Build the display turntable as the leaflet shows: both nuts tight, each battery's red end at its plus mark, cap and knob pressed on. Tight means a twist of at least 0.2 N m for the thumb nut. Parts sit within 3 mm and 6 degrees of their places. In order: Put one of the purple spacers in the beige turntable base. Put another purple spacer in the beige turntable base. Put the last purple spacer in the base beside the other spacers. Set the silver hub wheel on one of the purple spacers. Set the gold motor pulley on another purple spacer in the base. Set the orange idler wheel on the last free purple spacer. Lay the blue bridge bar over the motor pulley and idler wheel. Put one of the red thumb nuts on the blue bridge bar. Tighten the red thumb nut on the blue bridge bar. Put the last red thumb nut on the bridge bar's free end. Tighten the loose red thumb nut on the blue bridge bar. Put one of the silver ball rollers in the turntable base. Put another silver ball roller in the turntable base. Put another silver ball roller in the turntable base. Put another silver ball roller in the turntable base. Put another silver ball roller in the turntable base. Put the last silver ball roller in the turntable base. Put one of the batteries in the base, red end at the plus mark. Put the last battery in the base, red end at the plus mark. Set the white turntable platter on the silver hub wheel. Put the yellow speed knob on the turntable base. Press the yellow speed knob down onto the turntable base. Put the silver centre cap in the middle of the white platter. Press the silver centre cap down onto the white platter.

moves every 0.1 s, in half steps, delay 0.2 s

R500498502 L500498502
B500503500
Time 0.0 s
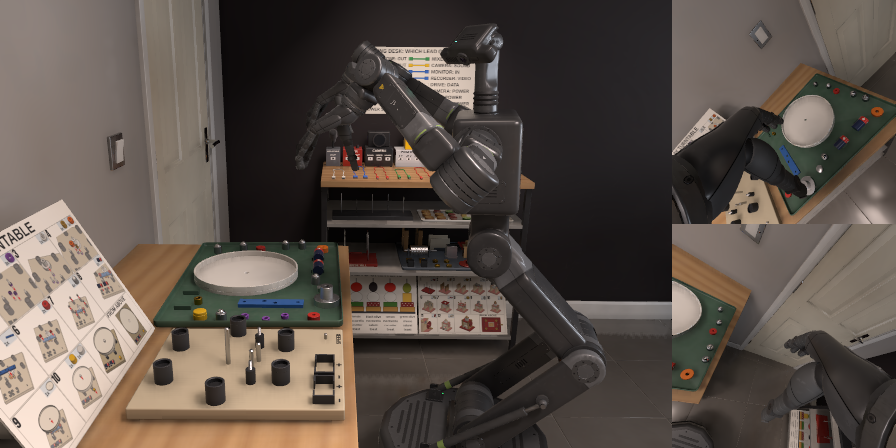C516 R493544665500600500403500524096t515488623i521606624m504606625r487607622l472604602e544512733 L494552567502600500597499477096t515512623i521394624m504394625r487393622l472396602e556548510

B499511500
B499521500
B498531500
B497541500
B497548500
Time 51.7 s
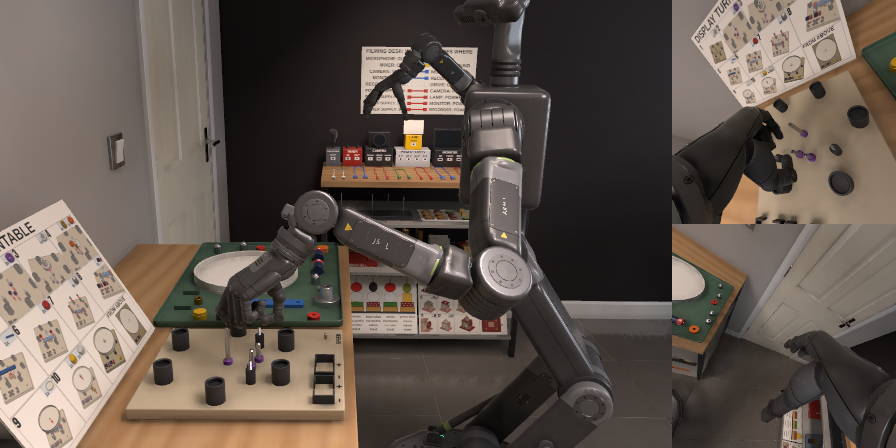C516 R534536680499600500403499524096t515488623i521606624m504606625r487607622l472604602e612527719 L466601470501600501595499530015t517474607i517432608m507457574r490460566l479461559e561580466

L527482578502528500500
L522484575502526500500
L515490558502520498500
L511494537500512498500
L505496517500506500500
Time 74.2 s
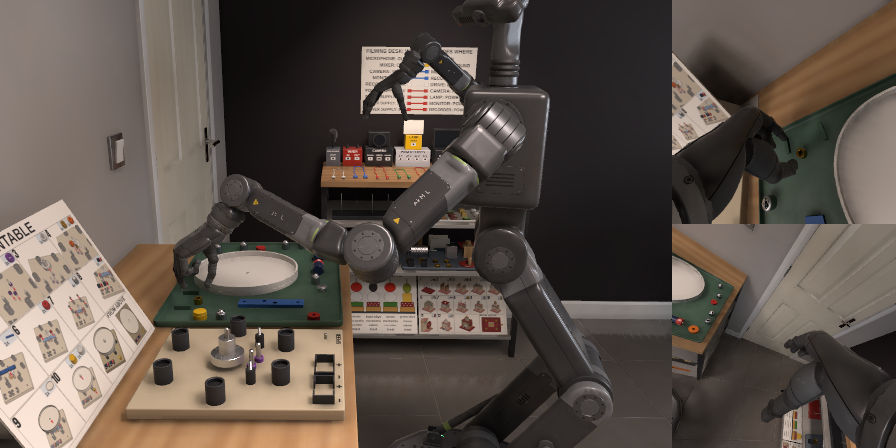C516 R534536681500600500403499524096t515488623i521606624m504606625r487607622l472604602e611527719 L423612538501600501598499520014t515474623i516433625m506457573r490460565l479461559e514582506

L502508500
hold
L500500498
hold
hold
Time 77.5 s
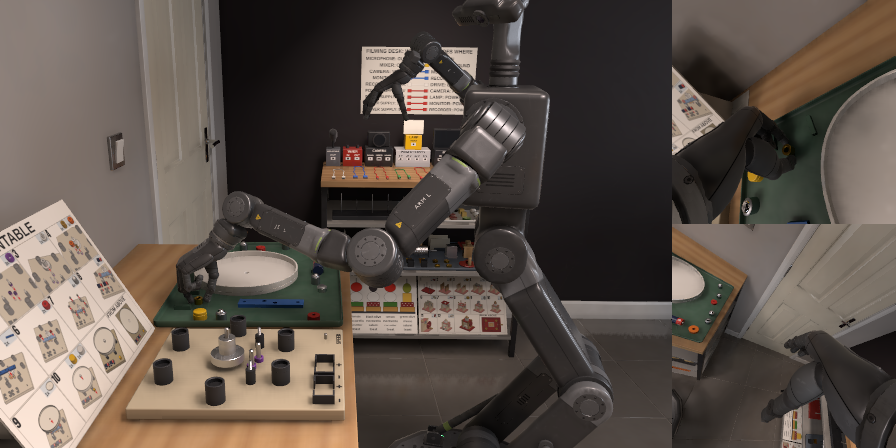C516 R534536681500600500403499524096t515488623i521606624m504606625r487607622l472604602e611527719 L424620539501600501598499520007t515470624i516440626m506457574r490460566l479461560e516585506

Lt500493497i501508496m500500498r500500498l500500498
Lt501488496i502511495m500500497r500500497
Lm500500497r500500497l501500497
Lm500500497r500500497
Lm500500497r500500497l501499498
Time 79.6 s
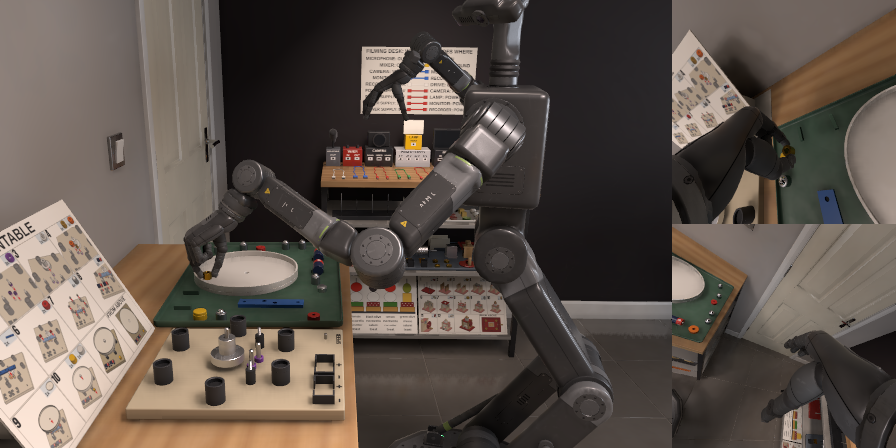C516 R534536681500600500403500524096t515488623i521606624m504606625r487607622l472604602e611527719 L433600529500600501596500527006t516470624i516442625m506455563r490458556l478459551e520582495

L557496424500486500500
L555498425500486500500
L555496425500486498500e554490443
L556494427500484498500
L556490427500484498500
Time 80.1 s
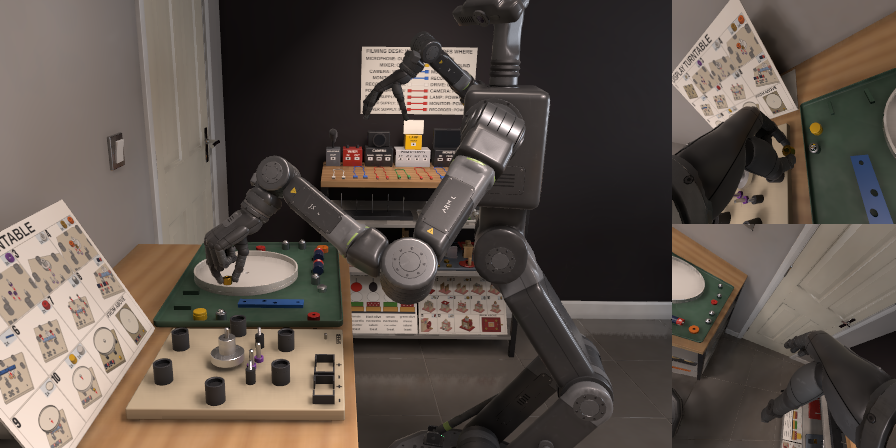C516 R534536680500600500403499524096t515488623i521606624m504606625r487607622l472604602e612527719 L448598510500600502592499539006t516470624i516442625m506455563r490458556l478459551e533582480

L555492425500486498500
L557492422500486498500
L551496423500486500500
L541498427500488500500
L520502431498492498500
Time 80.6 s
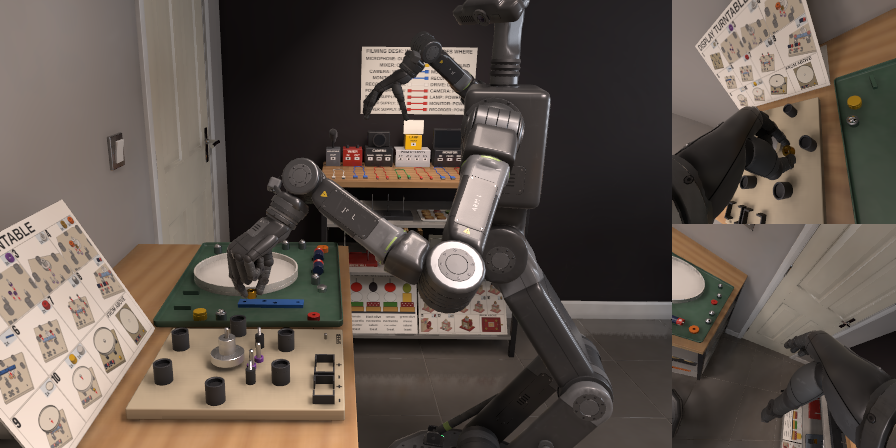C516 R534536680500600500403499524096t515488623i521606624m504606625r487607622l472604602e612527719 L463596490501600502586499551006t516470624i516442625m506455563r490458556l478459551e550579468

L502506435498494498500
L492514445
L490522457
L491528475
L496528491
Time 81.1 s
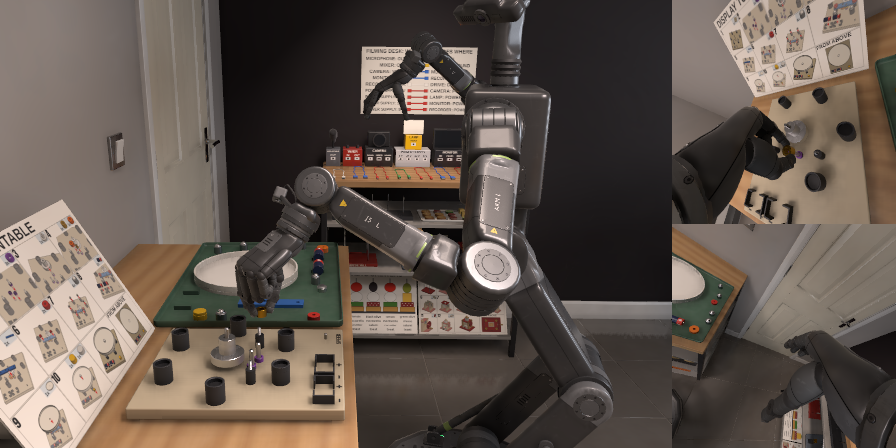C516 R534536680499600500403499524096t515488623i521606624m504606625r487607622l472604602e612527719 L466598474501600501583499555006t516470624i516442625m506455563r490458556l478459551e557579466

L500522500
L500516502
L500510502
L500506500
hold
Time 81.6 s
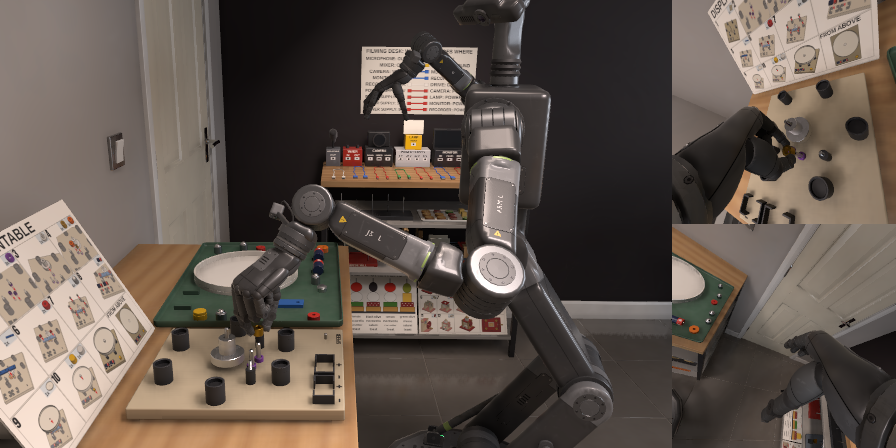C516 R534536680499600500403499524096t515488623i521606624m504606625r487607622l472604602e612527719 L465604471501600501583499555006t516470624i516442625m506455563r490458556l478459551e558580467

hold
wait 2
L498500502
L497500505
hold
hold
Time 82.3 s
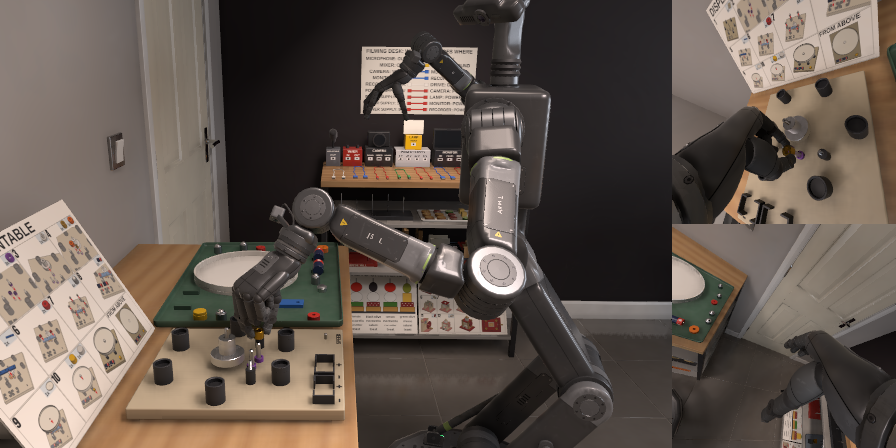C516 R534536680499600500403499524096t515488623i521606624m504606625r487607622l472604602e612527719 L465605472501600501583499555006t516470624i516442625m506455563r490458556l478459551e558581467

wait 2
L498500500
L498504498
L500506498
L500508498
L498508500
L498508500
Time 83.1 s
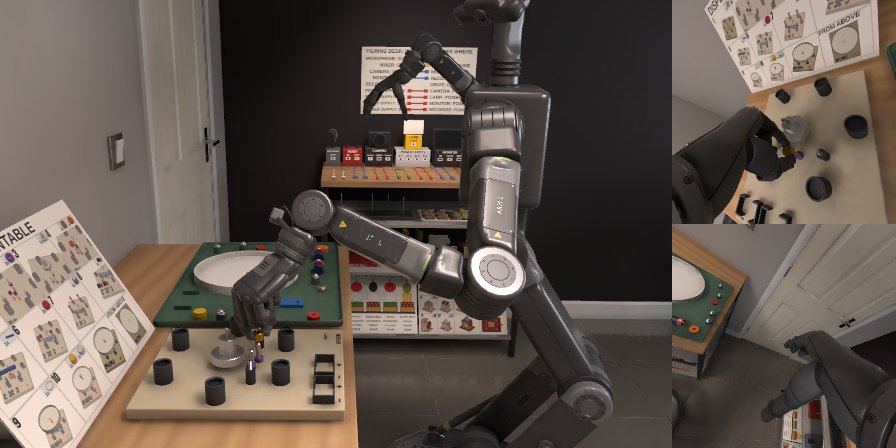C516 R534536680499600500403499524096t515488623i521606624m504606625r487607622l472604602e612527719 L465606471501600501583499556006t516470624i516442625m506455563r490458556l478459551e559581467

L498508502
L500508502
L500510502
L500510500
L498510500t500489497r499499500l500499500
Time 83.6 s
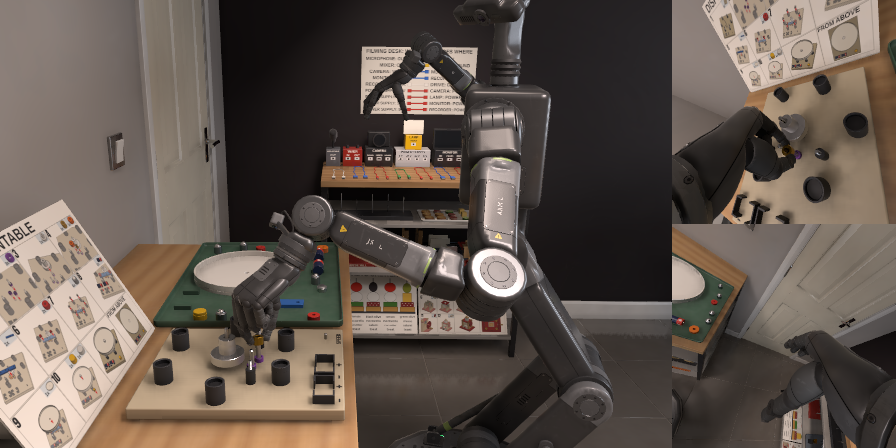C516 R534536680499600500403499524096t515488623i521606624m504606625r487607622l472604602e612527719 L465608471501600501583499556006t516469624i516442625m506455563r490458556l478459551e559582468

L498508500
L498508502
L498506502
hold
hold
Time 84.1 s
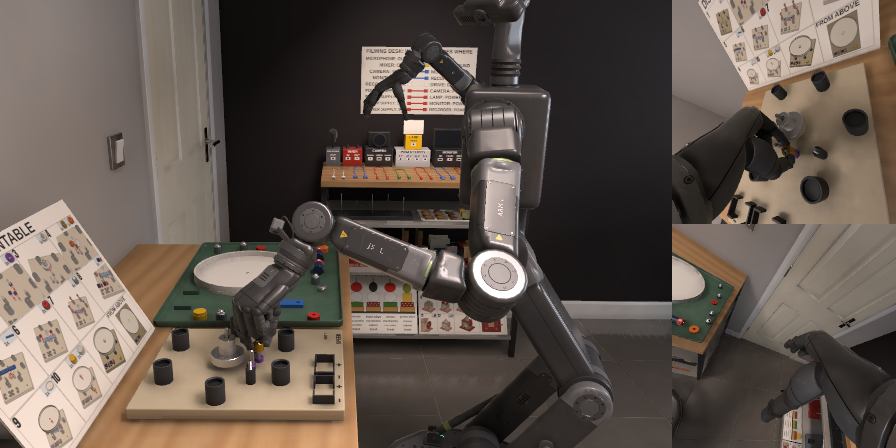C516 R534536680499600500403499524096t515488623i521606624m504606625r487607622l472604602e612527719 L465611471501600501583499555006t514469624i516442625m506455563r490457556l478458551e560583468

L498500500
hold
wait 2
Lt501494499i501505499
Lt500499500i500501500
Lt500501500i500499500
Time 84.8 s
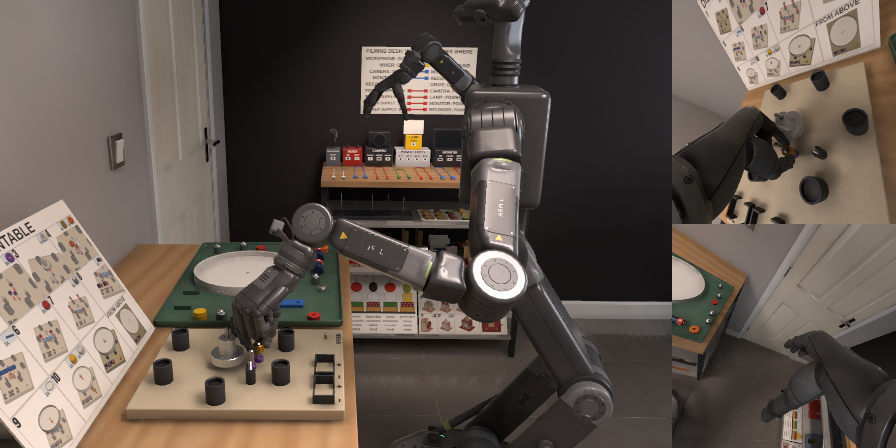C516 R534536680499600500403499524096t515488623i521606624m504606625r487607622l472604602e612527719 L465611471501600501583499555006t514469624i516441626m506455563r490457556l478458551e560583468

Lt500502500i500499500
Lt500502500i500498500
Lt500503500i499498500
Lt500504500i499494500m500501504r500501502l501502502
Lt501502500r500502506l500501503
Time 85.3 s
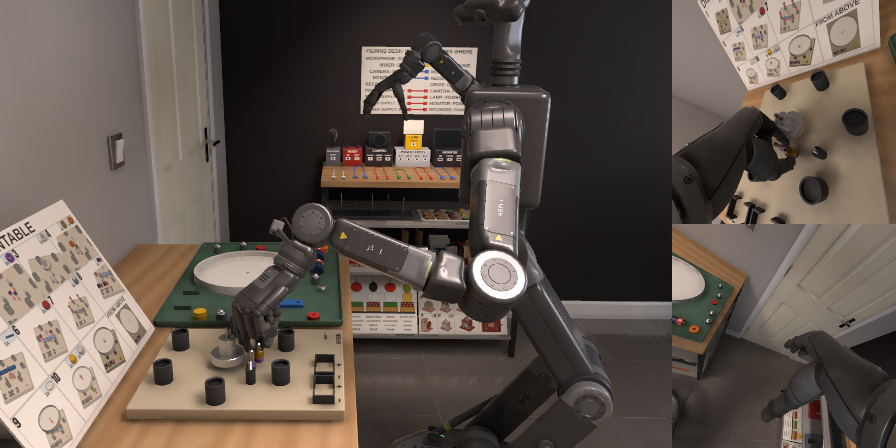C516 R534536680499600500403499524096t515488623i521606624m504606625r487607622l472604602e612527719 L465611471501600501583499555010t514472624i516439626m506455563r490457556l478458551e560583468

Lt501500500i500496500m500501508r500500505l501502505
Lm500500505r500501503l500501504
Li500498499m500499504r500500502l500500502
Lm500500502r500500502l500500502
Lm500500502r500500502
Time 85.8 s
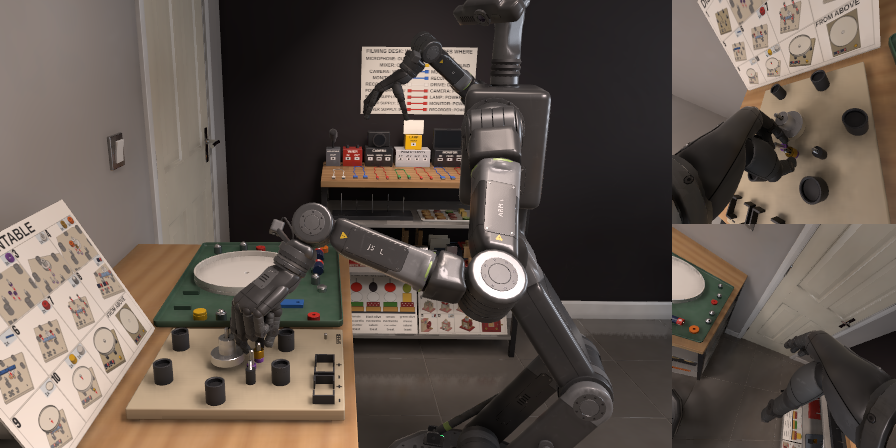C516 R534536680499600500403499524096t515488623i521606624m504606625r487607622l472604602e612527719 L465611471501600501583499556014t515474624i515434625m507456571r490459562l478460556e560583468

Lm500500502r500500502
Li499499501m500500502r500500502l501500501
hold
Lr500501501l500500501
hold
L498498500i500499500l500501501
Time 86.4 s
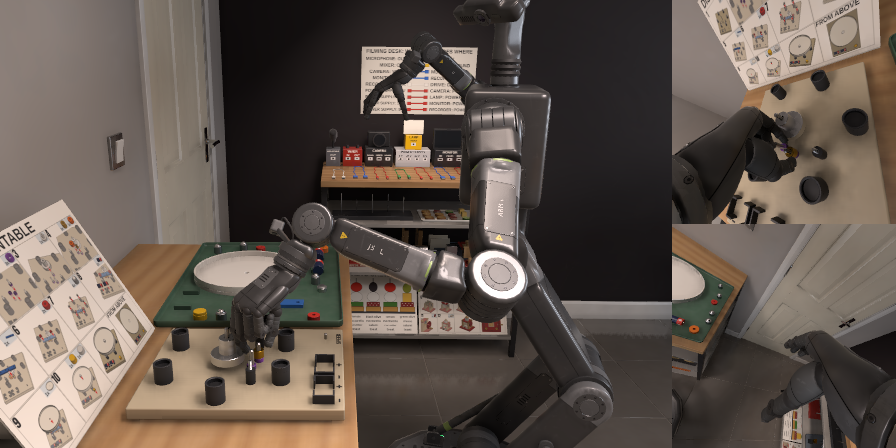C516 R534536680499600500403499524096t515488623i521606624m504606625r487607622l472604602e612527719 L465611471501600501583499556014t515474624i515433625m507456574r490459565l479460559e560583468

L500490502
L500478502
L501460504
L499446508500502500500e485478485
L497444525500504500500
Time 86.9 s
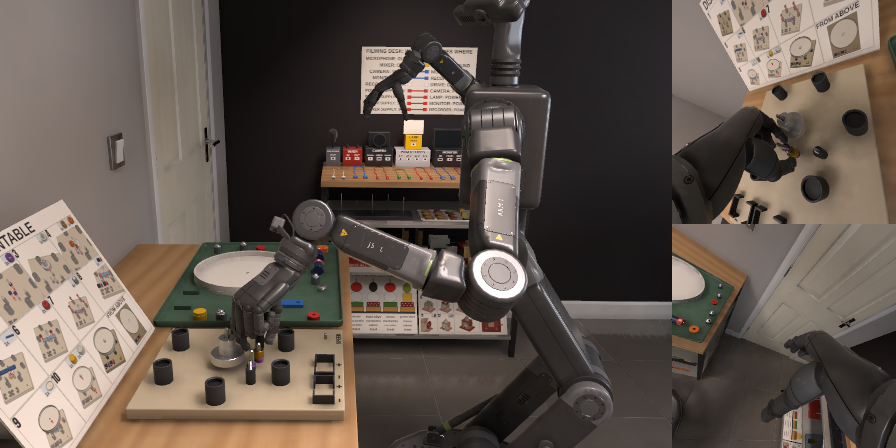C516 R534536680499600500403499524096t515488623i521606624m504606625r487607622l472604602e612527719 L465608471501600501583499556014t515474624i515432625m507456574r490460566l478461560e559582467

L496452543500508500500
L498468564500512500500
L501480573500512498500
L502490553502508498500
hold
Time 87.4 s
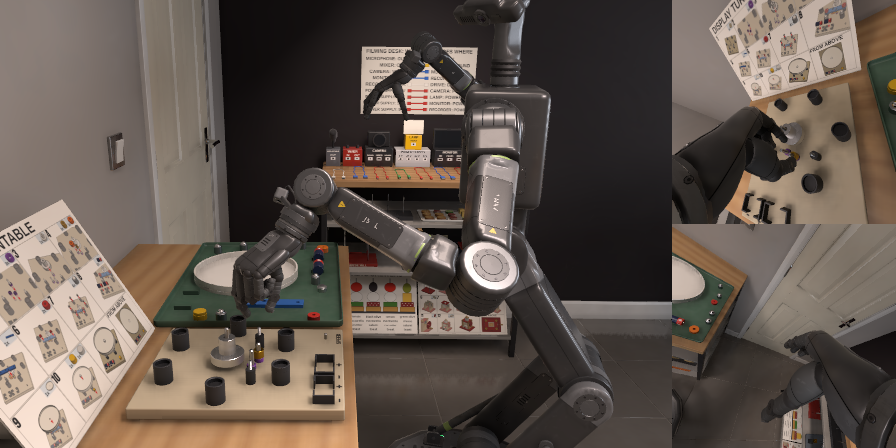C516 R534536680499600500403499524096t515488623i521606624m504606625r487607622l472604602e612527719 L465597482500600501587499550014t515474624i515432625m507456574r490460566l478461560e553579466

hold
hold
hold
hold
L499500514500504500500t500503500i500498500
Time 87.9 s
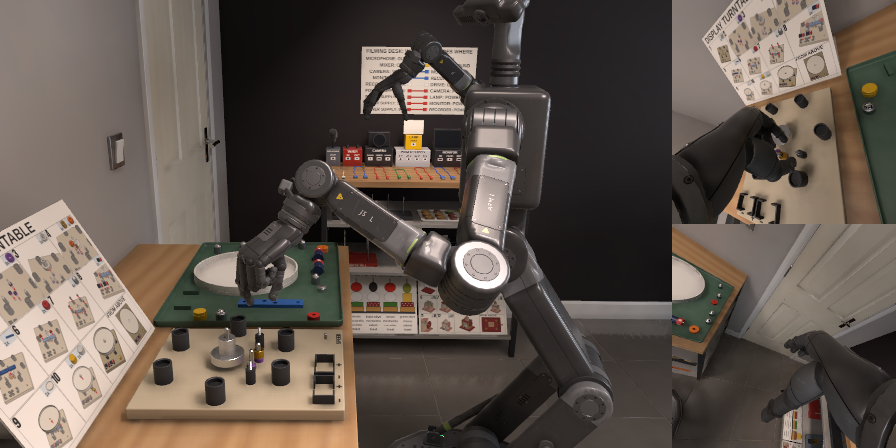C516 R534536680499600500403499524096t515488623i521606624m504606625r487607622l472604602e611527719 L466596486501600501588498548014t515474624i515432625m507456574r490460566l478461560e552579467

L497502529500510500500t500508500i500492500
L498502553500518500500t500509500i500491500
L497500572500524500500
L500500586500528500500
L503502591500530500500
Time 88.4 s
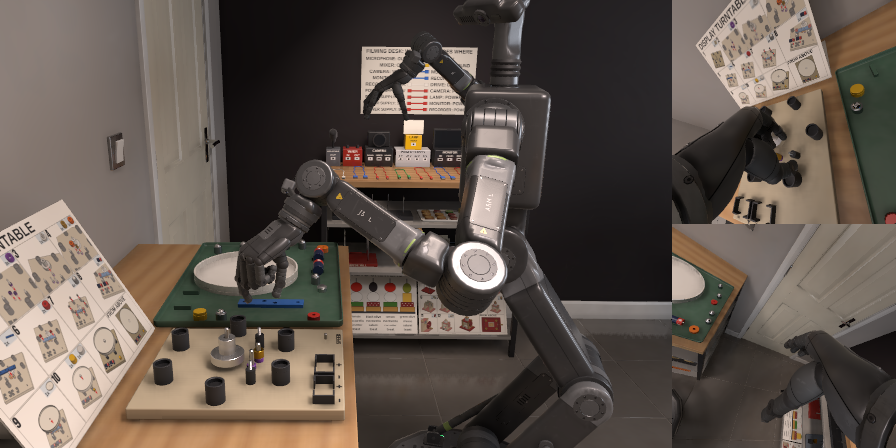C516 R534536680499600500403499524096t515488623i521606624m504606625r487607622l472604602e612527719 L466596494501600501592498540026t515482624i515424626m507456574r490460566l478461560e550580468

L503502593500530500500
L502502597500530500500
L497502594502530500500
L495502594502530500500
L497502594502530500500
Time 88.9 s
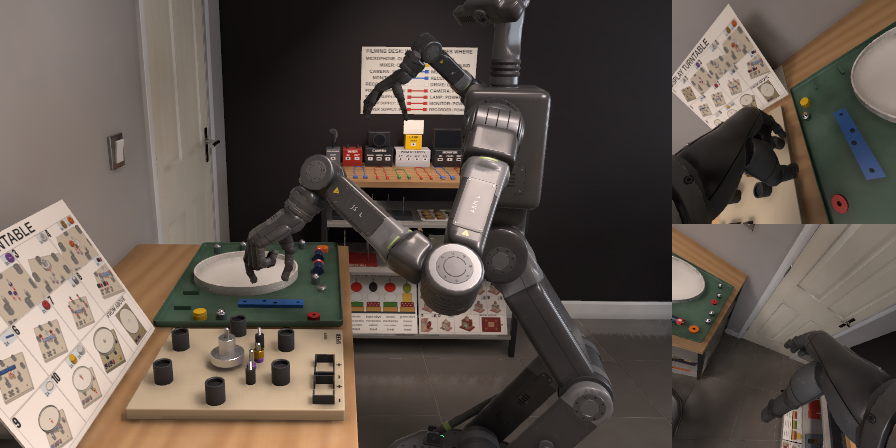C516 R534536680499600500403499524096t515488623i521606624m504606625r487607622l472604602e611527719 L466597518501600500599499514028t515483624i515423625m507456574r490460566l478461560e542583475

L501502593500530502500
L503500593500530500500
L503498595502530500500
L501500593502530500500
L501502591502528500500
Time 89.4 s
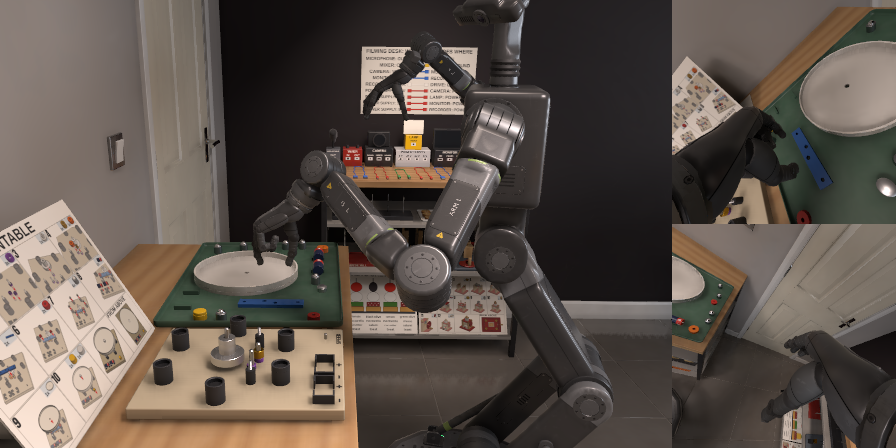C516 R534536680499600500403499524096t515488623i521606624m504606625r487607622l472604602e611527719 L466597542501600500599498487028t515483624i515423625m507456574r490460566l478461560e532586486

L506502588500526500500
L514500585500524500500
L520502586502520500500
L522506587502518500500
L529512588502518502500
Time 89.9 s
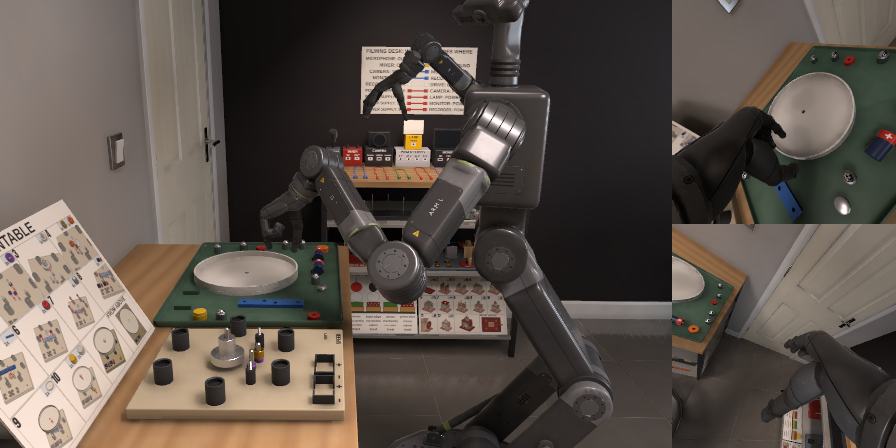C516 R534536681500600500403499524096t515488623i521606624m504606625r487607622l472604602e611527719 L468598566502600499593498464028t515483624i515423625m507456574r490460566l478461560e524589500

L532514584500518502500
L532512584500518500500
L530512584500518500500
L530512584502518500500
L530510584502518500500
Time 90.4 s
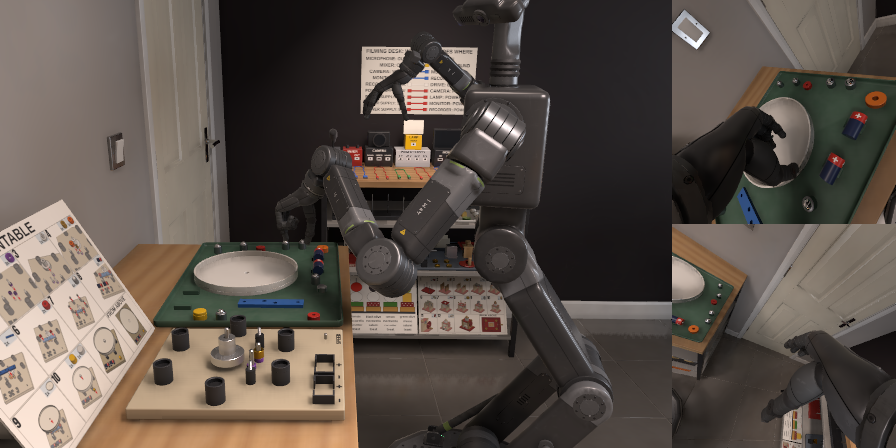C516 R534536681500600500403499524096t515488623i521606624m504606625r487607622l472604602e611527719 L476601589501600499586498449028t515483624i515423625m507456574r490460566l478461560e521592515

L530506584502518500500
L530506582500518500500e488494555
L526508576500516500500e477482543
L526512573502514500500e478482537
L521520559502510500500
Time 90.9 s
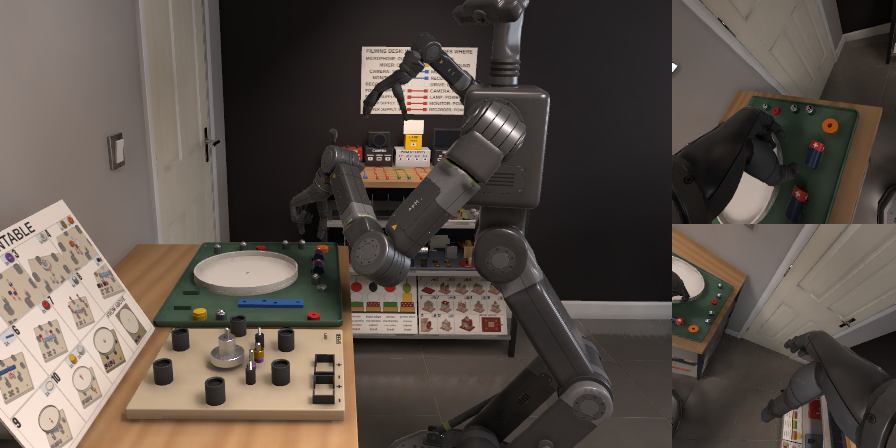C516 R534536681500600500403499524096t515488623i521606624m504606625r487607622l472604602e611527719 L484604611501600499577498436028t515483624i515423625m507456574r490460566l478461560e518591529

L519528549
L514532534
L514530522
L508526513
L501518504
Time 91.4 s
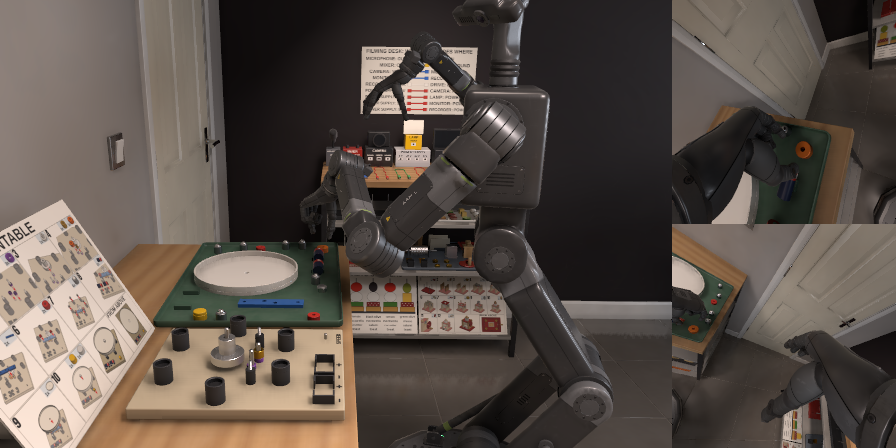C516 R534536681500600500403499524096t515488623i521606624m504606625r487607622l472604602e611527719 L488610625502600499573498432028t515483624i515423625m507456574r490460566l478461560e519592536

L498512500
L498508498
hold
hold
hold
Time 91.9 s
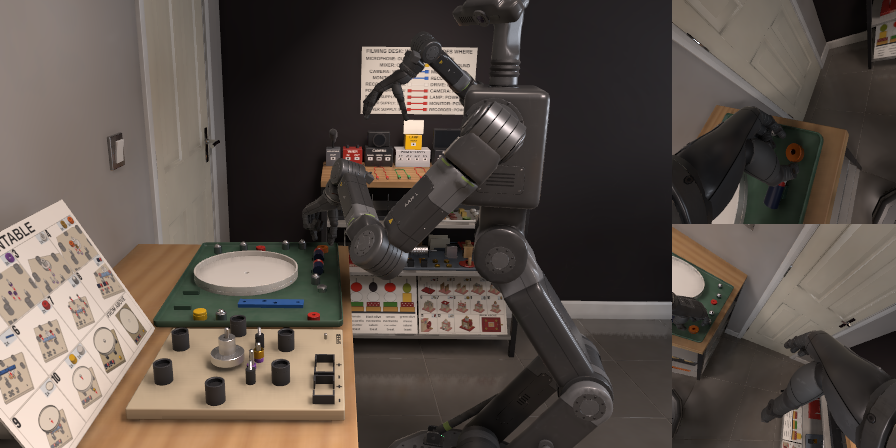C516 R534536681499600500403499524096t515488623i521606624m504606625r487607622l472604602e611527719 L489614626502600499573498432028t515483624i515423625m507456574r490460566l478461560e521593537

hold
hold
L501498496
hold
hold
L500498498
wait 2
L498500500
L498504500
L498510500
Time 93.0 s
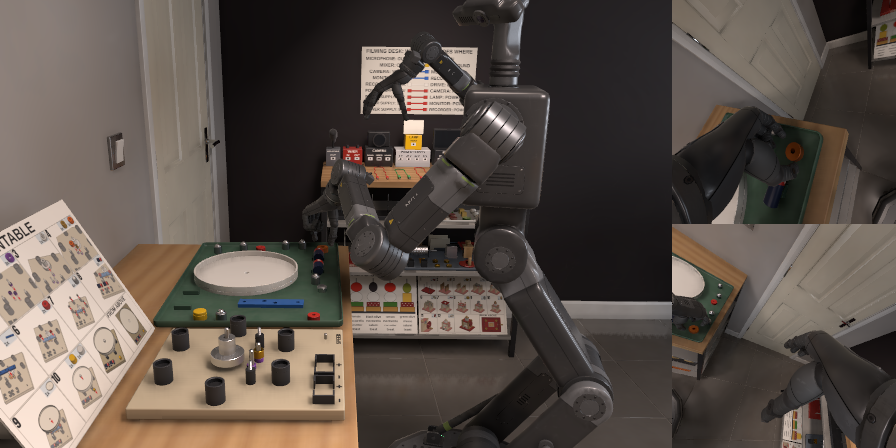C516 R534536681500600500403499524096t515488623i521606624m504606625r487607622l472604602e611527719 L489614626502600499573498432028t515483624i515423625m507456574r490460566l478461560e521593536

L500516500
L500518500
L500516500
L498512498
L498508498
